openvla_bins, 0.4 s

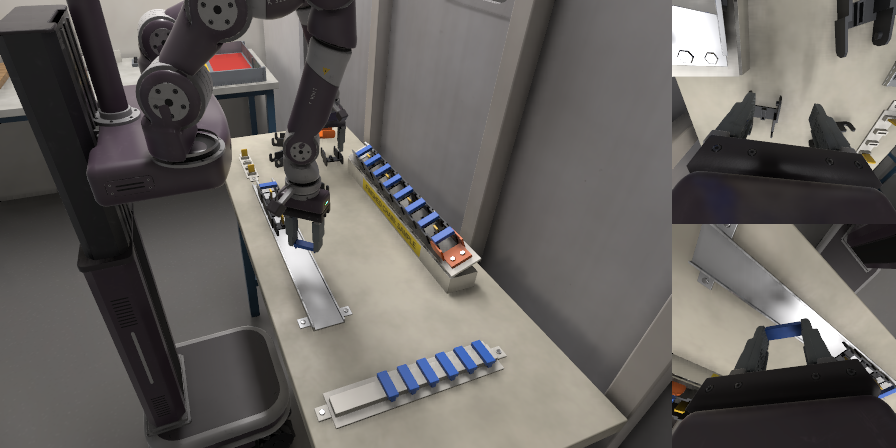R -65 36 913, -1 82 58, -94 -21 28, 47. L -28 -232 1311, -3 83 56, -95 14 -26, 76. Base. Camera 658, 2 -81 -59

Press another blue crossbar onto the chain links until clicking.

93 75 199 129 78 93 100 138 121 161 133 131 129 206 128 128 128
